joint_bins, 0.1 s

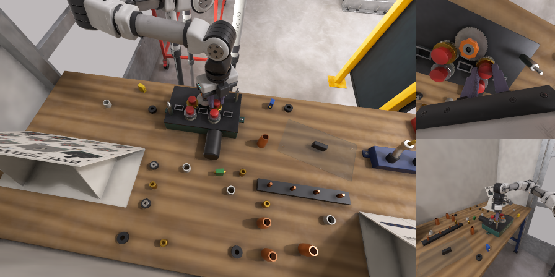R joints 46 101 -82 127 -76 90 -133, 596 121 88, 0 0 -100, -57 82 0, 26. Torso joints 589. Base. Camera 988 156 609, -44 -7 -90, -16 99 0

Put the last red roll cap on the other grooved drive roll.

128 128 128 128 128 128 128 94 128 128 128 128
